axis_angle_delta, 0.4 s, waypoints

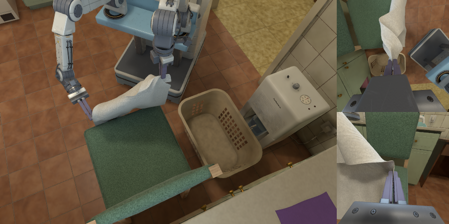R 885 -8 676, 54 81 -23, 83 -56 0, 2. L 702 261 913, 0 0 -100, -71 -71 0, 2. Camera 1167 431 1606, -42 -12 -90, -36 93 4

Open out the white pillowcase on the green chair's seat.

right position: 6.7 6.5 -6.5; rotation: -0.57 0.42 -0.71 10.6; gripper: 0.0
left position: 9.4 9.8 -9.3; rotation: 0.80 -0.59 -0.02 0.2; gripper: 0.0
